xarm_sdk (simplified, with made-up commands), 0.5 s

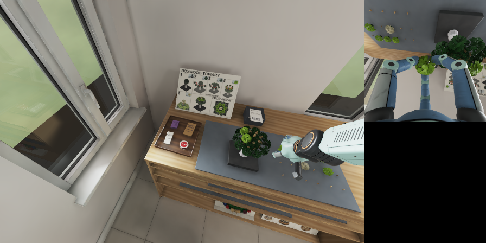R 467 -100 1028, 52 -12 -85, 44 89 14, 30, tips 0 -22 146, 20 12 146, -21 12 146. Base. Head 15 48. Camera 44 230 1570, 65 17 -74, 26 -97 0
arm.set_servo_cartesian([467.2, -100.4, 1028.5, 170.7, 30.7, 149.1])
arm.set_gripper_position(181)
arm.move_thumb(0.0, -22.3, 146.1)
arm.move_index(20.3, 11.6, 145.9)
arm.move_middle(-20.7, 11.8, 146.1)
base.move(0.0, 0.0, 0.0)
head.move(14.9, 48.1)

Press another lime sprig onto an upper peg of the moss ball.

arm.set_servo_cartesian([471.1, -6.0, 1023.9, 156.0, 36.5, 141.5])
arm.set_gripper_position(93)
arm.move_thumb(0.0, -16.5, 144.0)
arm.move_index(13.4, 7.6, 143.0)
arm.move_middle(-13.7, 6.8, 143.1)
base.move(0.0, -0.1, 0.0)
